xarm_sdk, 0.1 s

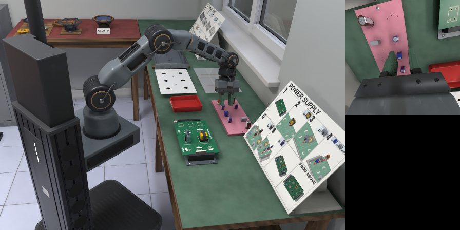R 517 -305 91, -21 -25 -95, -77 63 0, 28. Base. Camera -571 -924 790, 64 55 -53, 67 -74 5
arm.set_servo_cartesian([517.0, -304.6, 91.1, 179.8, -18.7, -129.2])
arm.set_gripper_position(251)
base.move(0.0, 0.0, 0.0)

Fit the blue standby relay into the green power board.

arm.set_servo_cartesian([535.4, -304.8, 71.3, 180.1, -18.5, -129.2])
base.move(0.1, 0.0, 0.0)
